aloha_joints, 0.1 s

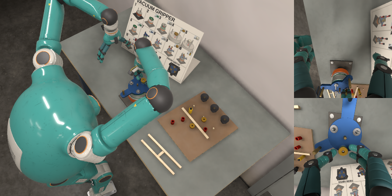R joints 144 43 -101 99 -56 75 151, 431 9 154, -1 0 -100, -26 97 0, 30, tips 0 -24 146, 12 22 146, -12 23 146. L joints 126 85 -81 125 -65 90 72, 384 218 164, -1 0 -100, 100 9 -1, 126, tips 0 84 140, 12 -83 141, -12 -83 141. Torso joints 417. Base. Camera 63 -672 1284, 25 44 -86, 87 -50 0
[2.205, 1.487, -1.419, 2.187, -1.135, 1.579, 1.262, 1.00, 0.000, 0.084, 0.140, 0.012, -0.083, 0.141, -0.012, -0.083, 0.141, 2.515, 0.747, -1.754, 1.726, -0.980, 1.303, 2.638, 0.23, 0.000, -0.024, 0.146, 0.012, 0.022, 0.146, -0.012, 0.023, 0.146, 0.417, 0.000, 0.000, 0.000]

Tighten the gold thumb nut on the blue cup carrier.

[2.200, 1.486, -1.422, 2.187, -1.138, 1.575, 1.260, 1.00, 0.000, 0.084, 0.141, 0.012, -0.082, 0.142, -0.012, -0.083, 0.142, 2.501, 0.745, -1.736, 1.717, -0.988, 1.318, 2.523, 0.24, 0.000, -0.024, 0.146, 0.012, 0.022, 0.146, -0.012, 0.024, 0.147, 0.418, 0.000, 0.000, 0.000]
